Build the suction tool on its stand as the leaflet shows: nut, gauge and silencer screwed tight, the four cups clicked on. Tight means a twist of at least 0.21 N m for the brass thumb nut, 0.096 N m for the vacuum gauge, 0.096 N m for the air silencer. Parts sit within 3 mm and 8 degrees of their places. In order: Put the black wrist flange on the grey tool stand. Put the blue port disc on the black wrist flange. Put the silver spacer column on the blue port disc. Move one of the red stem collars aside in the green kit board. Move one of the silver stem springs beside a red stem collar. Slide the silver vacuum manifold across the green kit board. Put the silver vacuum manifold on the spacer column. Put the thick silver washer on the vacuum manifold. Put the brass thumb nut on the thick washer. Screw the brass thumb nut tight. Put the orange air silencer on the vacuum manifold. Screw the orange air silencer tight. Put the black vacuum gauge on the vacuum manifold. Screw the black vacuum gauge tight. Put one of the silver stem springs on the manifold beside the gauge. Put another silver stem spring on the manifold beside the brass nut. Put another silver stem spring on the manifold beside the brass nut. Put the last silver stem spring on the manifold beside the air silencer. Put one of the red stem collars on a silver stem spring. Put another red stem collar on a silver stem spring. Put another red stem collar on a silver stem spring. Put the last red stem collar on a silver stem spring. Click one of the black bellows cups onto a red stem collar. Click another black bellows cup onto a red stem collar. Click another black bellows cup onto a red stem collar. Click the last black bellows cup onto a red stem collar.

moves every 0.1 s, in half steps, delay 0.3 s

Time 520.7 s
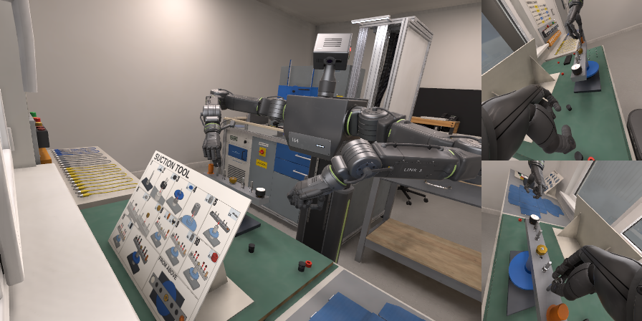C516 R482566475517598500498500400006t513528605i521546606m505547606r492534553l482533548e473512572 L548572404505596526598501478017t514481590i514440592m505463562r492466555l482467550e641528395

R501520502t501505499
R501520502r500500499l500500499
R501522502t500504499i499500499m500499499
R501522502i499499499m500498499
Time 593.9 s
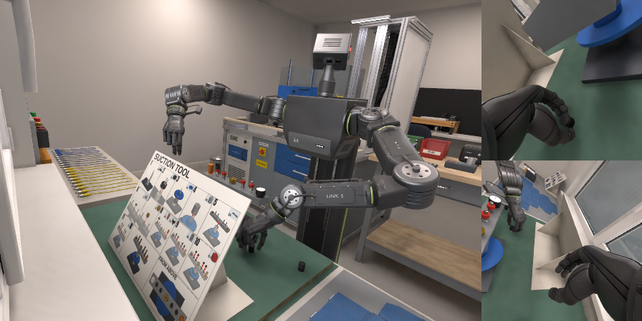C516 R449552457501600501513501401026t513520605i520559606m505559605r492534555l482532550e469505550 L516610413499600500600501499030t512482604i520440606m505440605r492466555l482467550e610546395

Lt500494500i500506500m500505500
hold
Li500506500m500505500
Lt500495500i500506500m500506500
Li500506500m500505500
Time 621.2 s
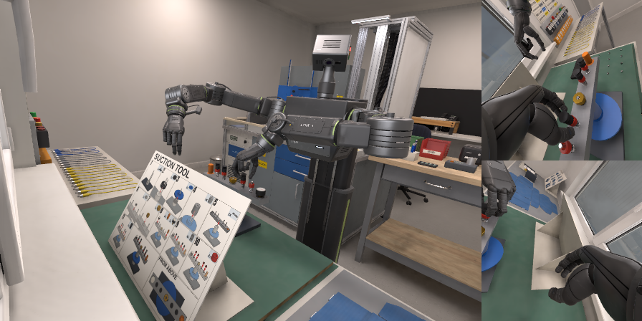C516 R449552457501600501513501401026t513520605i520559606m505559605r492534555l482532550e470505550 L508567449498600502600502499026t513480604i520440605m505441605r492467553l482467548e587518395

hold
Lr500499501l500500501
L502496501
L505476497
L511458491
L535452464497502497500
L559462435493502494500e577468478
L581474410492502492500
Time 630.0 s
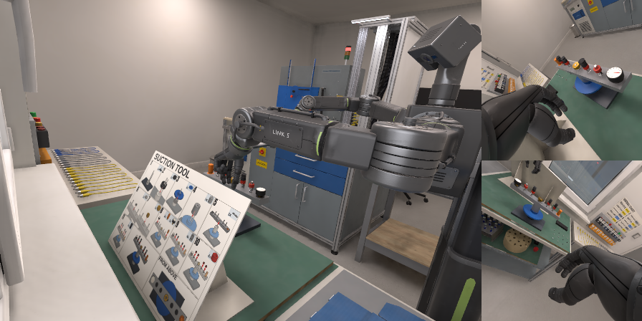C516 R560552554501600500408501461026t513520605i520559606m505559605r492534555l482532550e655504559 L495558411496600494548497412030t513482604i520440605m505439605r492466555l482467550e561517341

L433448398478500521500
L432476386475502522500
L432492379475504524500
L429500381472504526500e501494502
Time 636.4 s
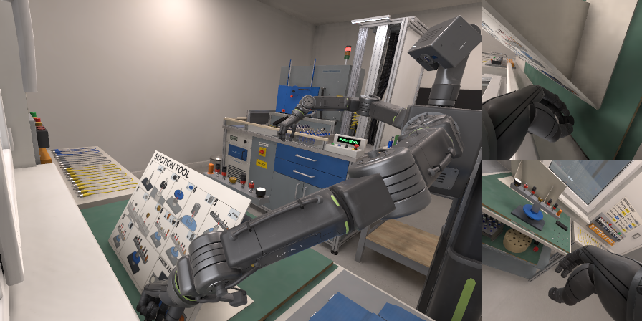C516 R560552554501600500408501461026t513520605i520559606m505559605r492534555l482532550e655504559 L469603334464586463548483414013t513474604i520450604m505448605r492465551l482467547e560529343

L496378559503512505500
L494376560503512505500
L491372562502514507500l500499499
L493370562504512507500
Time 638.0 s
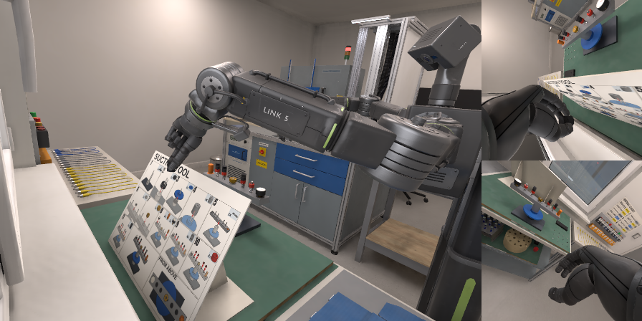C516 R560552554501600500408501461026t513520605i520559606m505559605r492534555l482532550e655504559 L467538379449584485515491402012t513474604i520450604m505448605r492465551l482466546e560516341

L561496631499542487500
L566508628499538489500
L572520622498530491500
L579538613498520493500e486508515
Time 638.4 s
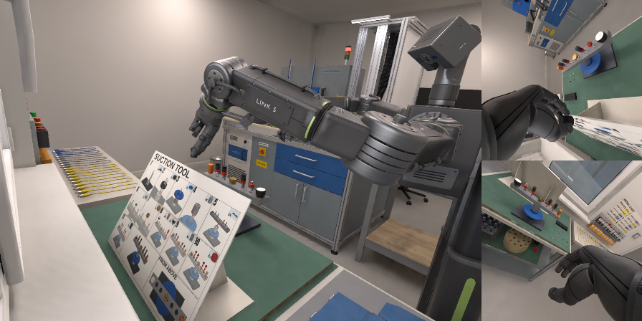C516 R560552554501600500408501461026t513520605i520559606m505559605r492534555l482532550e655504559 L476536400452588496491491401012t513474604i520450604m505448605r492465551l482466546e556516346

L588552603497510495500e492508506
L593564590495502496500e500508500
L597572578494498498500
L598576573494494498500
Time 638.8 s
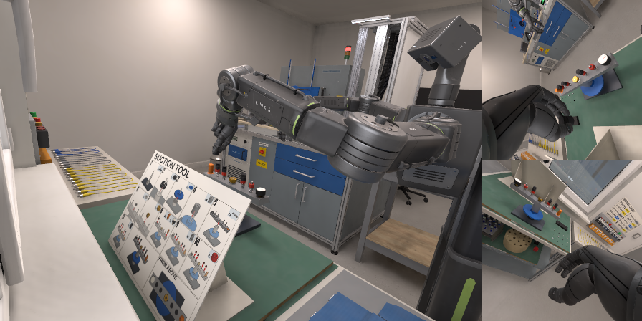C516 R560552554501600500408501461026t513520605i520559606m505559605r492534555l482532550e655504559 L487540420456590502475490404012t513474604i520450604m505448605r492465551l482466546e552517351

L597576570496492499500
L588572564496492499500
L576564554496494501500
L554550538
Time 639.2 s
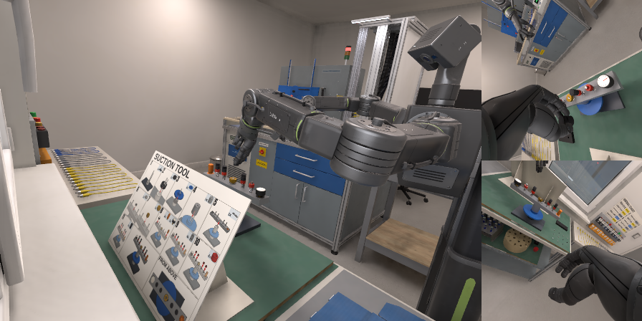C516 R560552554501600500408501461026t513520605i520559606m505559605r492534555l482532550e655504559 L500550432456590499476486404012t513474604i520450604m505448605r492465551l482466546e552519350

L532536519
L515522506
hold
hold
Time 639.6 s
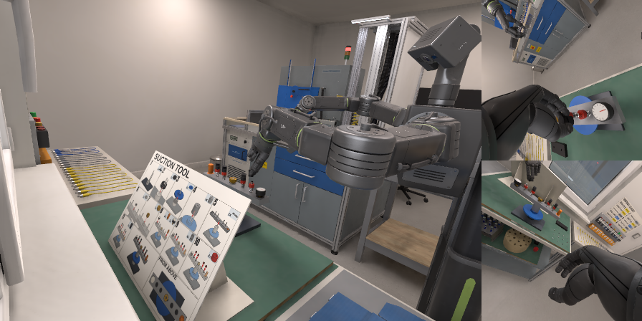C516 R560552554501600500408501461026t513520605i520559606m505559605r492534555l482532550e655504559 L514561441456590494480484403012t513473604i520450604m505448605r492465551l482466546e551522352

hold
hold
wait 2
L501498498
hold
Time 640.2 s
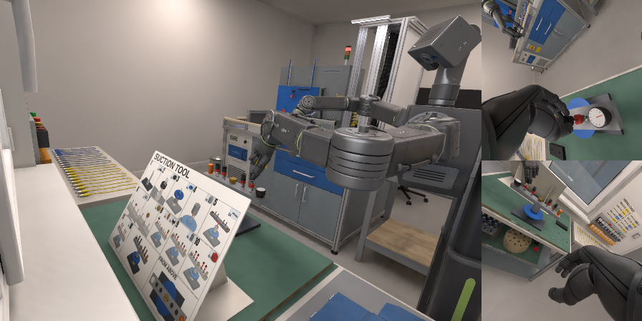C516 R560552554501600500408501461026t513520605i520559606m505559605r492534555l482532550e655504559 L515564442456590494479484403012t513473604i520450604m505448605r492465551l482466546e551522352

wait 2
L502502499501500498500
L502506499499500496500
L502508501
L502510501
L502508501
L502508499
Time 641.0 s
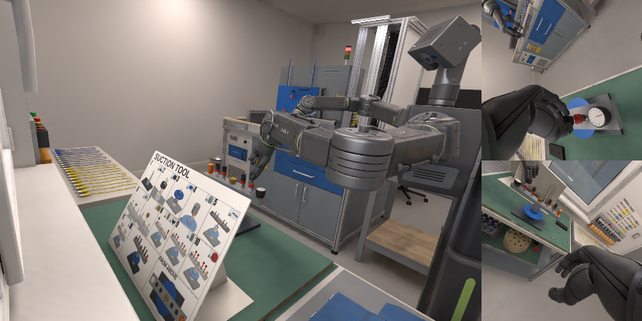C516 R560552554501600500408501461026t513520605i520559606m505559605r492534555l482532550e655504559 L514564442456590494479484403012t513473604i520450604m505448605r492465551l482466546e551522352

Lt500497499
hold
hold
Li500501500
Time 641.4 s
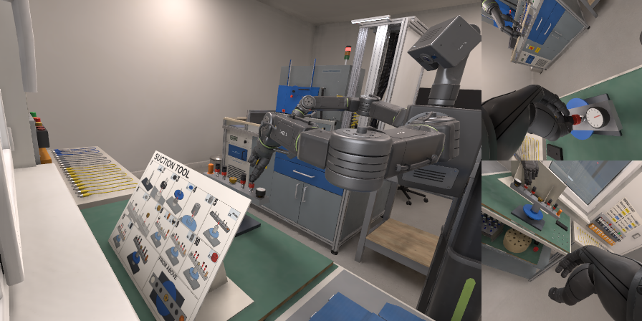C516 R560552554501600500408501461026t513520605i520559606m505559605r492534555l482532550e655504559 L514565442458590494479484404010t513472604i520450604m505449605r492465551l482466546e551523353

hold
hold
L502502499
hold
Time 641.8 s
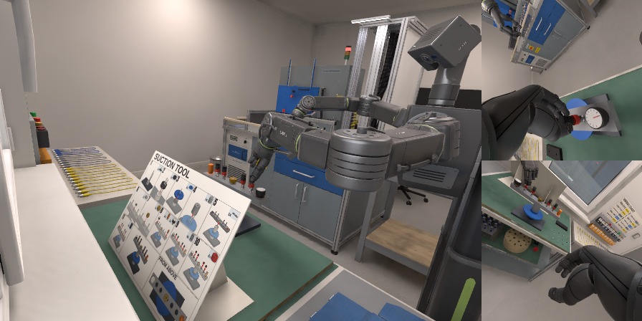C516 R560552554501600500408501461026t513520605i520559606m505559605r492534555l482532550e655504559 L515566442458590494479484404012t513473604i520450605m505448605r492465551l482466546e551523353

hold
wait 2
L502502499t500492498i499502500m500505499
L501506498t500490497i499504499m500506498r500499498l501500499
L500508500t500489497l500499498
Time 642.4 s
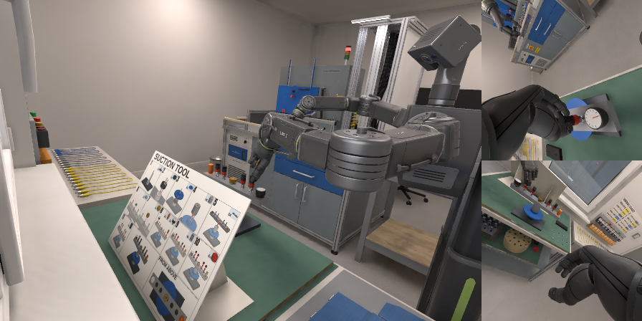C516 R560552554501600500408501461026t513520605i520559606m505559605r492534555l482532550e655504559 L515566442458590494479484404012t513473604i520450605m505448605r492465551l482466546e551523353

L500510500i499504499m499507497
L502510499t500489497i499504499m499508497r500499498
L502508499t500487496i499505499l500500499
Lt500485495i499505498m500508497
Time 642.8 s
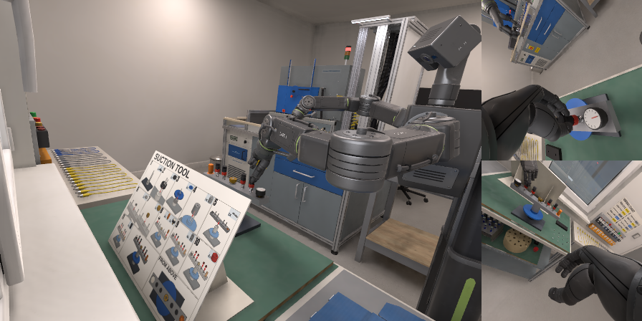C516 R560552554501600500408501461026t513520605i520559606m505559605r492534555l482532550e655504559 L515567442458590494479484404010t514472604i520451605m506448605r492464549l482466545e551523353

Lt501484494
L501502498
L501500498
hold
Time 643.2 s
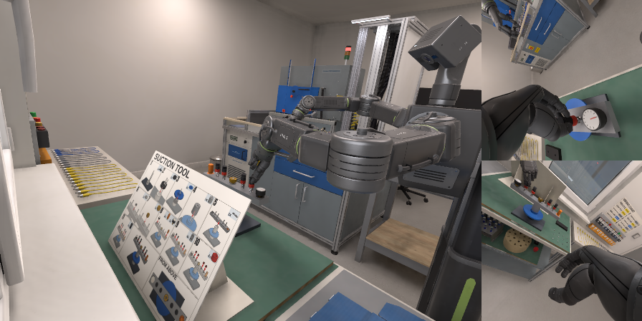C516 R560552554501600500408501461026t513520605i520559606m505559605r492534555l482532550e655504559 L515568442458590494479484404009t513473604i519453604m505449605r492464547l482465543e551524353

hold
L500498500t500487496i500503499m500507497
L500496500t499490497i500502500m500505498
L500494500t499492498i500501500m500504498
L502492501t499494498i499500500m500503499
Lt498495499r500501500
Lt498496499r500501501l501500501
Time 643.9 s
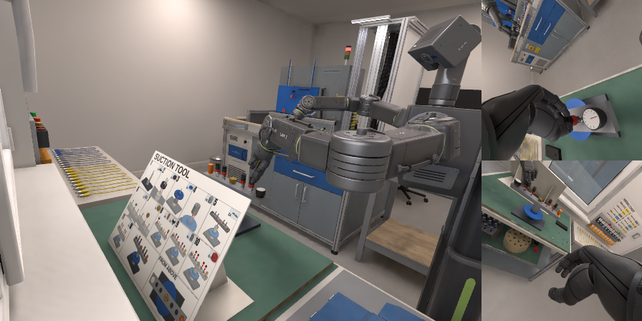C516 R560552554501600500408501461026t513520605i520559606m505559605r492534555l482532550e655504559 L515567442458591494479484404010t513473604i520452605m505449605r492464547l482465543e551524353

Li500501500m500503499r500501502l501501502
Lt498496499r500501502
Li501500500m500502499r500501502l500501502
Lt498496499
Lt499498500m500501500
Lt500499500i499500500m500501500r500499499l500500499
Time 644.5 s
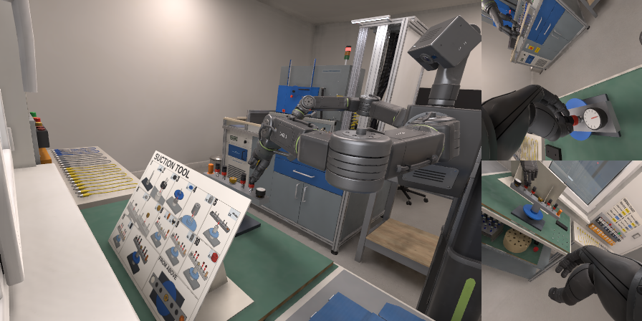C516 R560552554501600500408501461026t513520605i520559606m505559605r492534555l482532550e655504559 L515567442458591494479484404012t514474605i520451605m505448606r492465550l482466545e551523353

Lt500501500i499499500m500499500
Lt500502500i499498500m500498500
Lt500502500i500497500m500497500
Lt500503500i500497500m500497500
Lt499505499i500493500m500495499r500501502l500500501
Lt499504499r500502503l501501502
Ll501502503
Lt499500500r500501503
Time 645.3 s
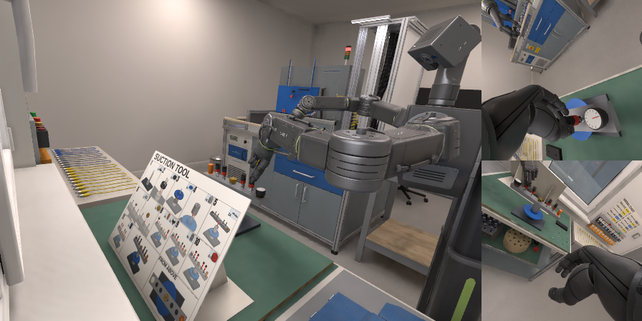C516 R560552554501600500408501461026t513520605i520559606m505559605r492534555l482532550e655504559 L515567442458590494479484404018t514477605i520447605m505445606r492465549l482466545e551523353

Ll500500501
Ll500500501
Lr500500502
Ll500500501
hold
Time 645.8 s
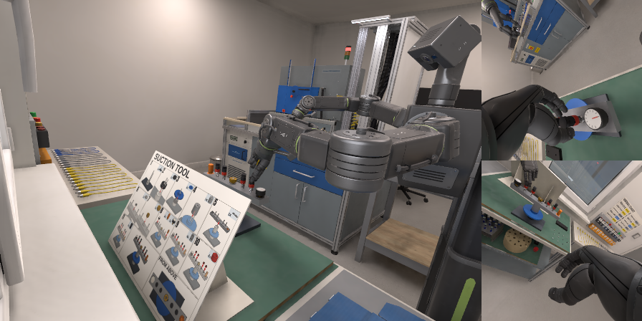C516 R560552554501600500408501461026t513520605i520559606m505559605r492534555l482532550e655504559 L515567442458590494479484404026t512480604i519442605m505441605r492467554l482468548e551523353

hold
L502480499l500499501
L504462501502498501500
L509450513507490498500
L515450527510482494500
L524454542515474492500e486490519
L528458549519470491500e483486524
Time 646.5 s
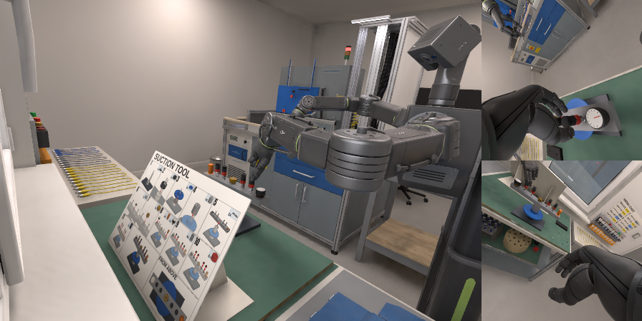C516 R560552554501600500408501461026t513520605i520559606m505559605r492534555l482532550e655504559 L515564442458590494479484403026t512480605i519442605m505441605r492467555l482467549e551523353

Re498508499 L529462552519468491500e484490527
L528466547519470493500
L522472533514478495500
hold
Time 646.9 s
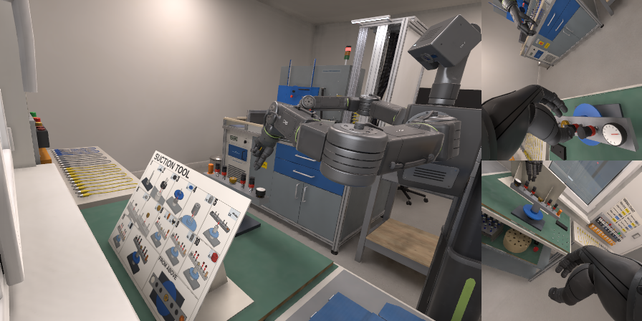C516 R560552554501600500408501461026t513520605i520559606m505559605r492534555l482532550e655504559 L518557447462592496491492401026t512480605i519442605m505441605r492467555l482467550e549521355

hold
hold
hold
hold
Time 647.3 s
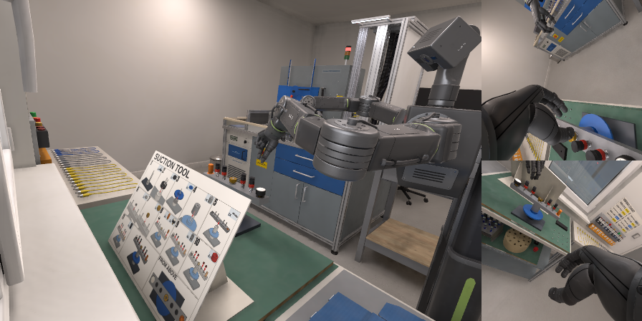C516 R560552554501600500408501461026t513520605i520559606m505559605r492534555l482532550e655505559 L521552454465594498505500400026t512480605i519442605m505441605r492467555l482467550e547520359

B502498506
B506494517
B511490529
B515487540
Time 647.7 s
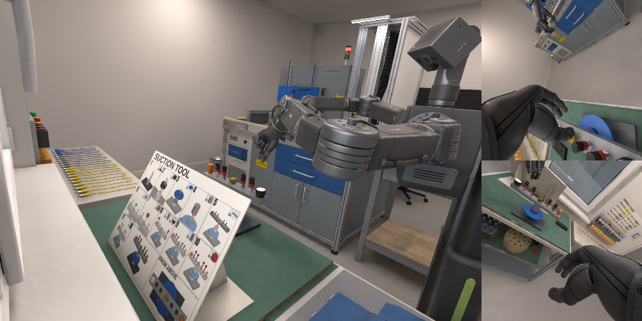C516 R560552554501600500408501461026t513520605i520559606m505559605r492534555l482532550e655505559 L521552454466594499505500400026t512480605i519442605m505441605r492467555l482467550e547520359

B519483551
B522480561
B525478569
B527477575
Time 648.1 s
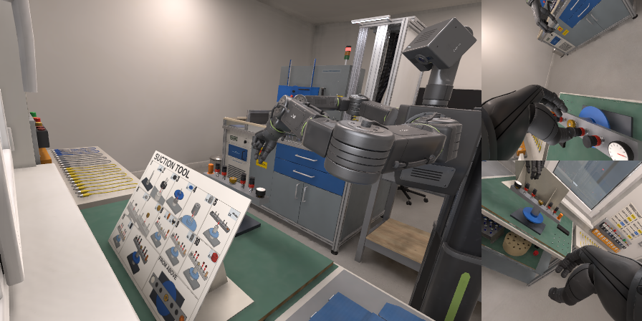C516 R547552550501600500412501452026t513520605i520559606m505559605r492534555l482532550e643505564 L518552447466594495514500401026t512480605i519442605m505441605r492467555l482467550e551520356

B529475579
L500500500 B531474581
B531474581
B530475580
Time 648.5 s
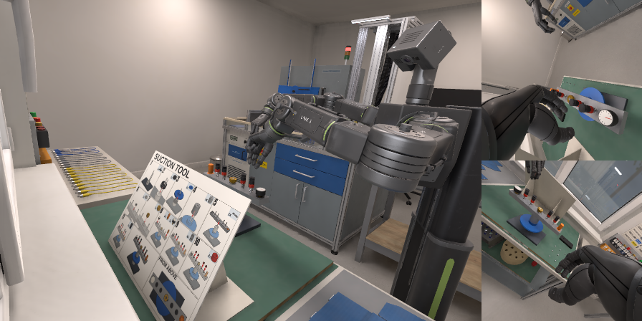C516 R521552539501600500424501436026t513520605i520559606m505559605r492534555l482532550e614505571 L513552432467594489534500406026t512480605i519442605m505441605r492467555l482467550e563520349

B528476576
B526477571
B523479563
B520482555
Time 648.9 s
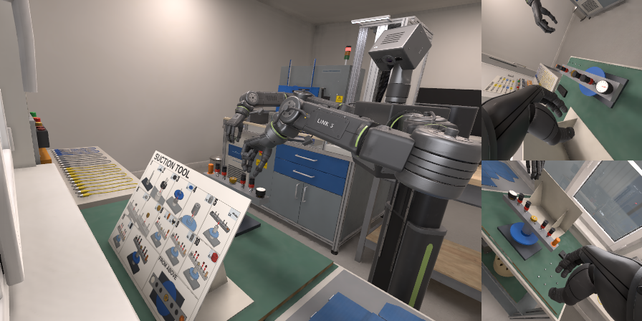C516 R496552523501600500438501421026t513520605i520559606m505559605r492534555l482532550e577505573 L511552417471594482553500415026t512480605i519442605m505441605r492467555l482467550e579520345

B516486544
B512489533
B508493521
B504497510
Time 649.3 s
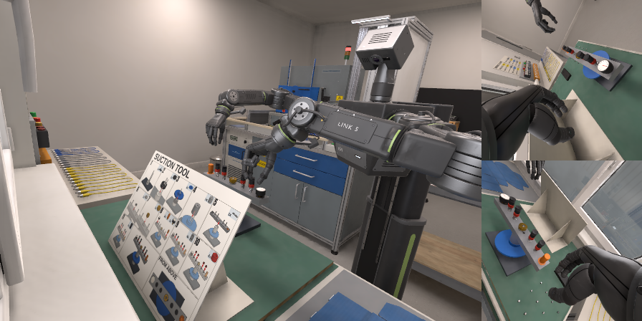C516 R476552502501600500456501410026t513520605i520559606m505559605r492534555l482532550e548505568 L512552401475594476569500428026t512480605i519442605m505441605r492467555l482467550e592520345

hold
hold
hold
hold
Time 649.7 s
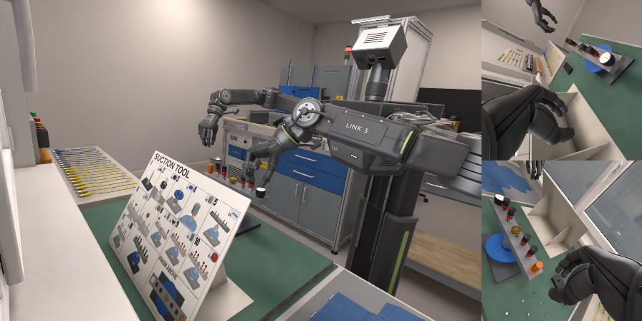C516 R472552496501600500460501408026t513520605i520559606m505559605r492534555l482532550e537505565 L513552397476594475573500431026t512480605i519442605m505441605r492467555l482467550e597520345

hold
Ri500501500m500499500
Rt500493501i499509501m500492495
Rt500482501i497520501m499482481
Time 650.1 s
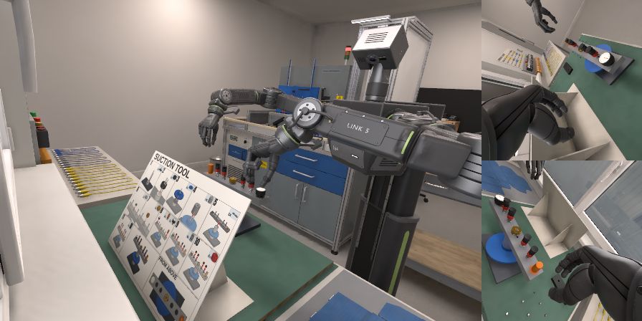C516 R472552496501600500460501408026t513520605i520559606m505559605r492534555l482532550e537505565 L513552397476594475573500431026t512480605i519442605m505441605r492467555l482467550e597520345

Rt500474499i495526499m499481469
Rt500476498i494521497m501487465
Rm501494478
Rm501500489
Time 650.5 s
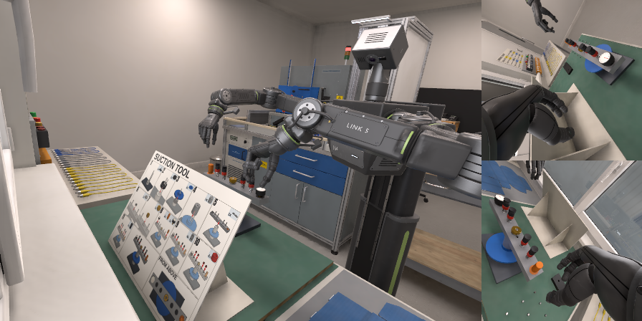C516 R472552496501600500460501408033t513513606i519568607m504550599r492534555l482532550e537505565 L513552397476594475573500431026t512480605i519442605m505441605r492467555l482467550e597520345

Rm500500496
hold
R512500485500492500500t500509501i500495501
R533504457500478500500t500515501i500489501m500500499
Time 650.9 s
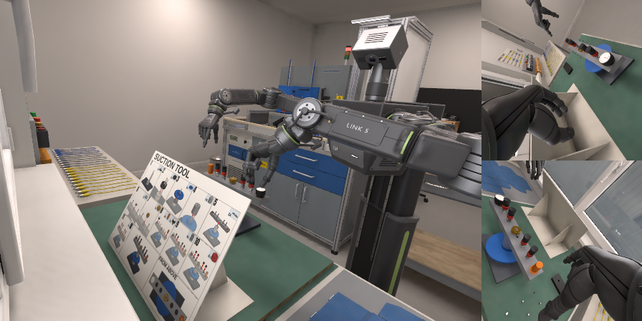C516 R472552496501600500460501408060t513490603i513589604m505537564r492534555l482532550e537505565 L513552397476594475573500431026t512480605i519442605m505441605r492467555l482467550e597520345

R549508428500464500500t499515501i499488501
R557508412500456500500t499512500i499490500
R561508407500452500500t500512500i500491499e472506453
R563508407498452499500t500506500i500489500e471506448
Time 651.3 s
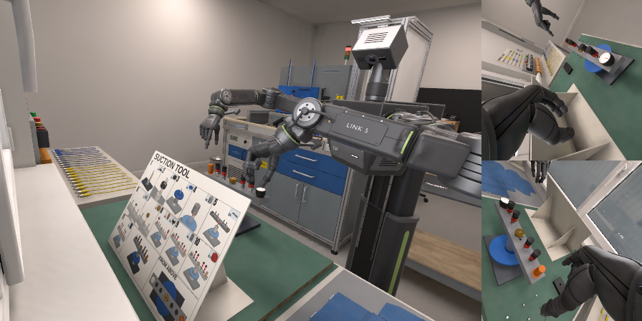C516 R475552492501600501467501406045t513500605i513580606m505537563r492534555l482532550e536505564 L513552397476594475573500431026t512480605i519442605m505441605r492467555l482467550e597520345

R565510408498452499500t500505500i500490500e472504444
R565516406498452499500i500495500
R567526408498452499500t500502500i500497500
R566540410498454499500t500503500
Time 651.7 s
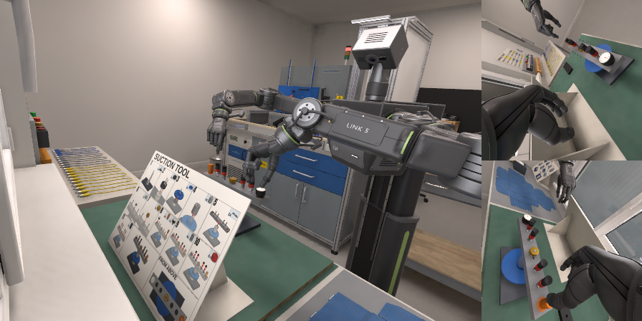C516 R484554477501600501492501400028t512512605i513567605m505537562r492534555l482532550e532506557 L513552397476594475573500431026t512480605i519442605m505441605r492467555l482467550e597520345

R555542430500462500500i500496500
R534528458m500500498r500500498l500501499
R517512482i500500499m500499500r500499500l500501500
Ri500501500m500500501l500500501
